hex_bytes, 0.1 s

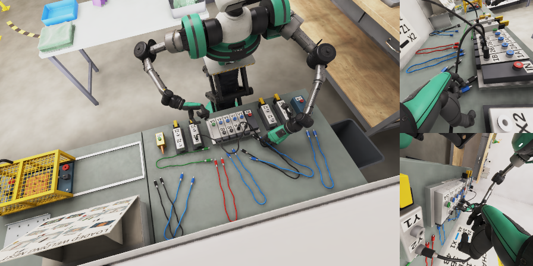R -60 850 493, 44 46 -77, 87 0 50, 11, tips 18 29 106, 17 65 107, 7 43 74, -10 40 66, -21 39 59. L 280 970 463, -13 93 34, 83 -8 56, 41, tips 13 -9 119, 15 -88 121, 6 -44 74, -10 -40 66, -21 -39 59. Base. Camera 992, -8 89 45, 100 9 0

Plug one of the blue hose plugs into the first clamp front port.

800800800800800800E2E8008008008008008008008008008008008008008008007FB81E80E80080080092C800800800800800800800800800800800800800800800800800800
